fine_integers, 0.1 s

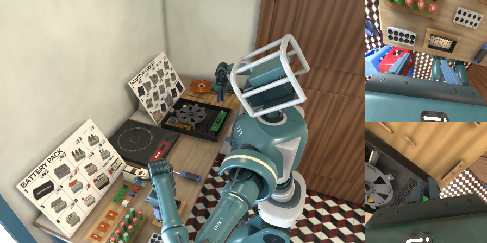R 369 -522 883, 1 0 -100, -61 -79 0, 15. L 312 312 970, 0 -1 -100, 1 -100 1, 80. Base. Camera -23 805 1856, 34 -69 -64, -91 -41 -4
36919,-52206,88282,29698,-10186,99,1457,31220,31239,96994,31352,117,-2,8000,0,0,0

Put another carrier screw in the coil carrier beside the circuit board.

35010,-53675,88282,30937,-5138,-13,1457,31216,31239,96998,31355,116,1,8000,1,-2,0
